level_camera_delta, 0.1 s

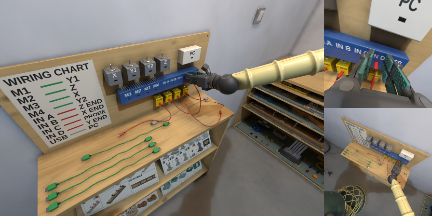R 161 381 721, -52 28 81, 84 0 54, 32. Camera 1387, 0 64 77, 100 -1 0

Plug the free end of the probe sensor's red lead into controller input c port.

R503497496500500500500
